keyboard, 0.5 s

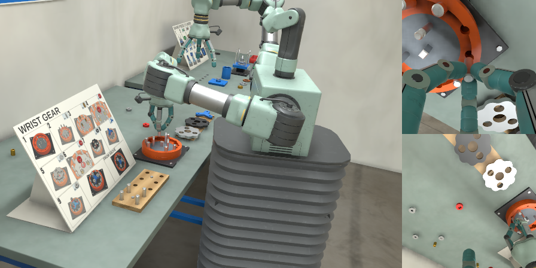R 24 382 1669, 0 100 0, -4 0 -100, 142, tips 0 -82 147, 71 41 147, -71 41 147. L -93 594 1421, 0 100 0, -84 0 54, 6, tips 0 11 146, 10 -5 146, -10 -5 146. Base. Camera 676, 4 39 92, 99 -11 0

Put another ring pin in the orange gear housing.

L> f2 x6
